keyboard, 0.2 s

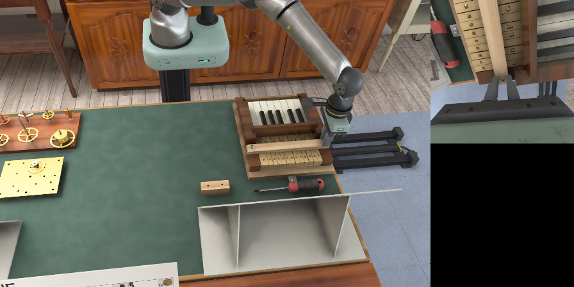R 354 819 714, 0 100 0, -4 0 100, 16. Base. Camera 891, 2 76 65, 100 -2 0

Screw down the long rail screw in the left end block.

> a1 q25
